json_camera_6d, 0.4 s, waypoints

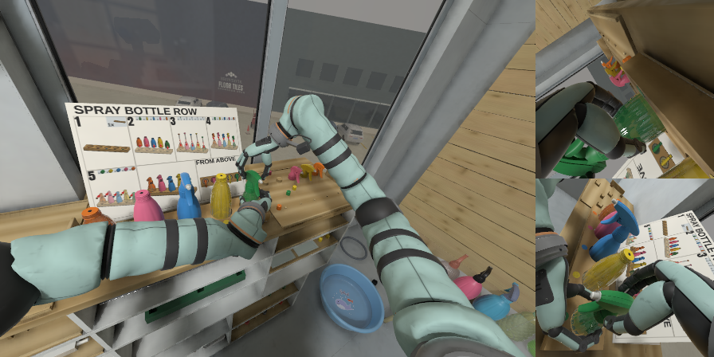R -39 -8 487, -14 82 55, -99 -11 -10, 37, tips 13 14 104, 18 64 105, 3 64 105. L -51 55 537, -50 -28 82, -87 15 -47, 41, tips 11 -11 104, 13 -67 105, 2 -61 105. Base. Head -31 19. Camera 415, 15 -82 -55
{"right": {"position": [-0.039, -0.008, 0.487], "rotation": [0.020, 0.556, -0.831, -0.989, -0.109, -0.096], "gripper": 0.037, "thumb": [0.013, 0.014, 0.104], "index": [0.018, 0.064, 0.105], "middle": [0.003, 0.064, 0.105]}, "left": {"position": [-0.051, 0.055, 0.537], "rotation": [-0.010, 0.947, 0.320, -0.867, 0.151, -0.475], "gripper": 0.041, "thumb": [0.011, -0.011, 0.104], "index": [0.013, -0.067, 0.105], "middle": [0.002, -0.061, 0.105]}, "base": [0.000, 0.000, 0.000], "head": [-0.548, 0.337]}

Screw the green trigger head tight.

{"right": {"position": [-0.040, -0.008, 0.487], "rotation": [-0.248, 0.505, -0.827, -0.958, -0.255, 0.132], "gripper": 0.000, "thumb": [0.017, 0.051, 0.091], "index": [0.017, 0.040, 0.098], "middle": [0.003, 0.052, 0.101]}, "left": {"position": [-0.051, 0.055, 0.537], "rotation": [-0.008, 0.947, 0.322, -0.867, 0.154, -0.474], "gripper": 0.025, "thumb": [0.019, -0.060, 0.081], "index": [0.017, -0.033, 0.093], "middle": [0.004, -0.044, 0.098]}, "base": [0.000, 0.000, 0.000], "head": [-0.548, 0.337]}
